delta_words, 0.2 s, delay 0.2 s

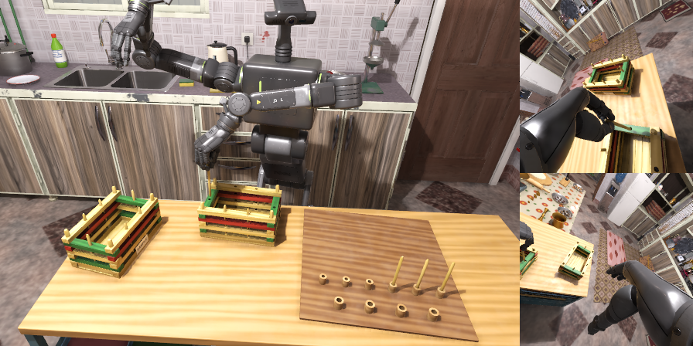R -397 304 1164, 0 100 0, -39 0 -92, 96, tips 15 -12 123, 21 106 124, 4 106 125, -13 107 122, -28 104 102. L -153 575 941, -1 100 0, 91 1 41, 0, tips 15 -37 124, 24 -51 126, 6 -51 125, -10 -41 64, -21 -39 58. Base. Camera 806, 1 54 84, 100 -2 0

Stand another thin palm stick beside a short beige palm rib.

R right 0t500500500 L left 4 down 5 tipnear 1t500498500i500501500m500501499r500500500l500500500 B500500500
